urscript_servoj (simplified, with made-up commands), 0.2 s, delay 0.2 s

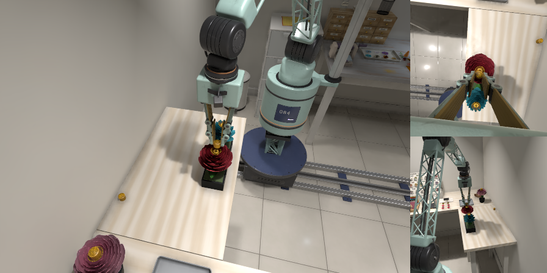R joints 24 29 100 0 51 -22, 714 -300 221, 0 0 -100, -4 -100 0, 24. Torso joints 22. Base. Camera 1278 -208 788, -69 -17 -70, -23 97 0
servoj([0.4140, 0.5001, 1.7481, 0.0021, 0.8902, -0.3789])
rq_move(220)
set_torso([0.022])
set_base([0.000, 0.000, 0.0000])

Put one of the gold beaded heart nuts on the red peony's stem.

servoj([0.4147, 0.5082, 1.7483, -0.0055, 0.8807, -0.4256])
rq_move(229)
